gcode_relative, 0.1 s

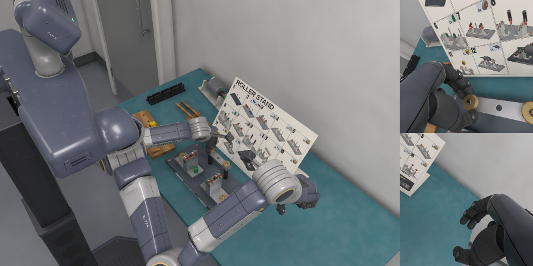R 370 -520 368, 0 0 -100, 100 0 0, 37, tips 15 21 124, 24 73 125, 6 73 125, -10 41 66, -22 39 60. L 480 -72 113, 0 0 -100, -81 -59 0, 24, tips 14 -27 125, 24 -66 126, 6 -67 126, -10 -41 66, -21 -39 59. Base. Camera -109 -775 1130, 42 56 -71, 79 -61 0

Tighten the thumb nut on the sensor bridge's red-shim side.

T1 G91 G1 X0.0 Y0.0 Z0.0 A0.0 B0.0 C0.0 S37.2
T2 G91 G1 X0.0 Y0.0 Z0.0 A0.0 B0.0 C0.0 S20.2
T2 M100 (thumb) 0.6 -1.2 -0.3
T2 M100 (index) 0.0 -1.6 -1.0
T2 M100 (middle) 0.0 -1.7 -1.0
